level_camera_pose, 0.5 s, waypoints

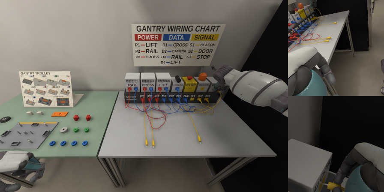R 596 459 674, 0 94 35, 100 -2 5, 0, tips 24 43 133, 28 69 136, 8 56 79. L -409 459 97, 14 97 -22, -86 1 -51, 12, tips 24 -35 133, 26 -81 136, 9 -54 93. Base. Head 0 37. Camera 603, 0 60 80, 100 0 0
R649615418500594535600498505000t500500500i500500500m500500500 L398615274514597478414501449012t500500500i500500500m500500500 B500500500 E500500

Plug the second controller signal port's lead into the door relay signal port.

R649615420500594535600498505000t504518490i503483490 E499500
